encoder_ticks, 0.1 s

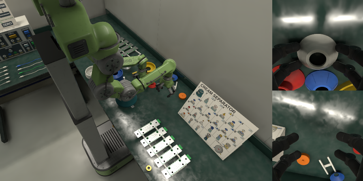R joints 3 -21 59 66 133 130 25, 458 -216 942, 0 0 -100, -26 96 0, 64, tips 19 -40 141, 18 40 141, -18 39 141, -18 -40 141. L joints -18 5 10 69 149 101 73, 456 72 786, 0 0 -100, 8 100 0, 57, tips 18 37 137, 18 -37 137, -18 -37 137, -18 37 137. Torso joints 839. Base. Camera -136 -773 1919, 34 54 -77, 83 -55 -2
2078,1808,2716,2801,3556,3532,2330,64,19,-40,141,18,40,141,-18,39,141,-18,-40,141,1838,2106,2166,2831,3738,3201,2875,57,18,37,137,18,-37,137,-18,-37,137,-18,37,137,839,0,0,2048

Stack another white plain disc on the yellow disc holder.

2078,1810,2715,2800,3556,3532,2330,64,19,-40,141,18,40,141,-18,39,141,-18,-40,141,1838,2110,2160,2825,3743,3189,2880,57,18,37,137,18,-37,137,-18,-37,136,-18,37,137,838,0,0,2048
